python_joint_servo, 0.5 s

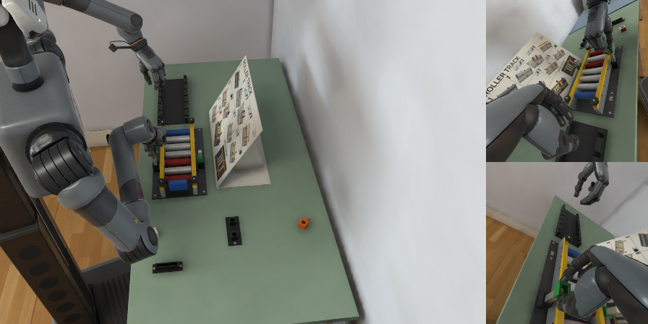R joints 18 18 -72 121 6 -73 29, 323 135 884, -1 1 -100, 57 82 0, 8, tips 16 29 123, 25 62 124, 6 45 64, -14 43 56. L joints 26 113 -53 112 148 -41 -80, 410 418 954, 1 0 -100, -49 87 -1, 24, tips 17 -27 123, 25 -67 125, 6 -67 125, -13 -40 67. Torso joints 715. Base. Camera 169 -945 1932, 29 63 -72, 91 -41 1
right.servo_j([0.312, 0.321, -1.257, 2.105, 0.106, -1.281, 0.509])
right.gripper.move(0.008)
right.move_thumb(0.016, 0.029, 0.123)
right.move_index(0.025, 0.062, 0.124)
right.move_middle(0.006, 0.045, 0.064)
right.move_ring(-0.014, 0.043, 0.056)
left.servo_j([0.453, 1.971, -0.932, 1.960, 2.583, -0.720, -1.402])
left.gripper.move(0.024)
left.move_thumb(0.017, -0.027, 0.123)
left.move_index(0.025, -0.067, 0.125)
left.move_middle(0.006, -0.067, 0.125)
left.move_ring(-0.013, -0.040, 0.067)
torso.move(0.715)
base.move(0.000, 0.000, 0.000)

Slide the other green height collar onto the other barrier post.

right.servo_j([0.283, 0.331, -1.282, 2.020, 0.070, -1.179, 0.512])
right.gripper.move(0.000)
right.move_thumb(0.019, 0.044, 0.119)
right.move_index(0.024, 0.048, 0.120)
right.move_ring(-0.013, 0.043, 0.056)
left.move_thumb(0.017, -0.026, 0.123)
